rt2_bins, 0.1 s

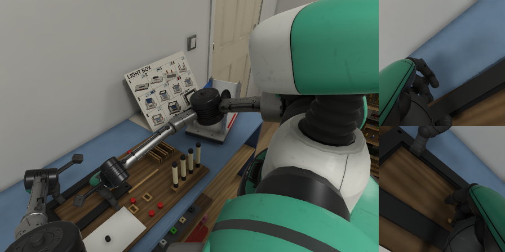R 529 83 919, -1 -3 -100, 99 -16 0, 71, tips 15 -12 123, 15 104 124, 6 44 75, -10 40 66, -22 39 60. L 681 158 920, 2 -3 -100, -99 16 -2, 28, tips 16 -17 107, 16 -76 107, 6 -44 74, -10 -40 66, -21 -39 59. Base. Camera 68 330 1554, 39 -70 -60, -88 -48 -1

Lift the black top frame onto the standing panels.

0 128 128 128 128 128 128 72 128 128 128 128 128 128 128 128 128 128 128 128 128 128 128 128 128 128 128 128 128 181 128 128 128 128 128 128 128 128 128 128 128 128 128 128 128 128 128 128
